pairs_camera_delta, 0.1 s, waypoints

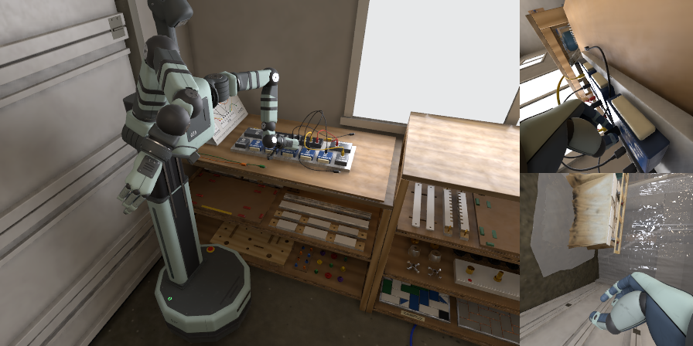R -277 67 722, -62 66 43, 5 58 -81, 11, tips 13 22 104, 13 56 105, 6 37 62, -8 34 55. L 176 -140 1769, 21 -8 97, -97 -14 20, 0, tips 11 -32 103, 13 -51 105, 6 -37 53, -9 -36 47. Base. Camera 996, -3 -81 -58

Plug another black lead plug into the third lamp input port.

R: position x=+0 y=+1 z=+0 rotation rx=+0.4 ry=-0.6 rz=-0.1 grip=+1 thumb thumb_x=+0 thumb_y=+0 thumb_z=+0 index index_x=+0 index_y=+0 index_z=+0 middle middle_x=+0 middle_y=+0 middle_z=+0 ring ring_x=+0 ring_y=+0 ring_z=+0 | L: position x=-1 y=+1 z=+0 rotation rx=+0.1 ry=+0.2 rz=-0.1 thumb thumb_x=+0 thumb_y=+0 thumb_z=+0 index index_x=+0 index_y=+0 index_z=+0 middle middle_x=+0 middle_y=+0 middle_z=+0 ring ring_x=+0 ring_y=+0 ring_z=+0 | base forward=+0 left=+0 turn_left=+0.0
